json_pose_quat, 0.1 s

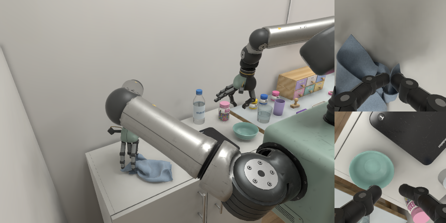R 528 -175 995, 14 0 -99, 75 66 11, 21, tips 0 -20 145, 23 102 129, 0 19 146, -23 102 129. L 644 300 844, 0 0 -100, 76 -65 0, 0, tips 0 10 145, 23 -77 145, 0 -7 147, -23 -78 145. Camera -175 542 1510, 78 -39 -49, -48 -88 -5
{"right": {"position": [0.528, -0.175, 0.995], "rotation": [0.061, 0.414, 0.908, 0.030], "gripper": 0.021, "thumb": [0.000, -0.020, 0.145], "index": [0.023, 0.102, 0.129], "middle": [0.000, 0.019, 0.146], "ring": [-0.023, 0.102, 0.129]}, "left": {"position": [0.644, 0.300, 0.844], "rotation": [0.001, -0.909, -0.417, 0.002], "gripper": 0.000, "thumb": [0.000, 0.010, 0.145], "index": [0.023, -0.077, 0.145], "middle": [0.000, -0.007, 0.147], "ring": [-0.023, -0.078, 0.145]}}

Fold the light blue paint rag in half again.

{"right": {"position": [0.529, -0.175, 0.994], "index": [0.023, 0.103, 0.129], "middle": [0.000, 0.018, 0.146], "ring": [-0.023, 0.103, 0.129]}, "left": {"position": [0.644, 0.299, 0.856], "rotation": [0.002, -0.909, -0.417, 0.003], "thumb": [0.000, -0.008, 0.136], "index": [0.023, -0.078, 0.144], "middle": [0.000, 0.019, 0.132], "ring": [-0.023, -0.077, 0.145]}}
